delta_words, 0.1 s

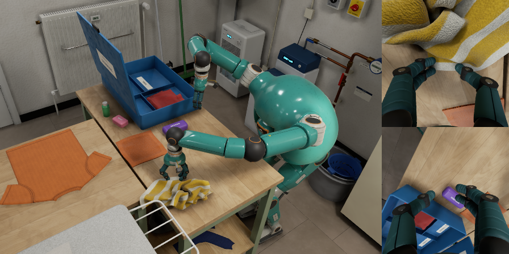R 80 953 1315, 0 100 0, -25 0 -97, 39, tips 0 -29 146, 12 28 147, -12 27 147. L -25 1105 979, 0 100 0, -98 0 -20, 37, tips 0 28 145, 12 -27 147, -12 -27 147. Base. Camera 1925, 3 64 77, 100 -4 0

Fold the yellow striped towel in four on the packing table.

R right 0 open 1t500500500i500500500m500500500 L down 6 open 1t500500501i500500500m500500500 B500500500
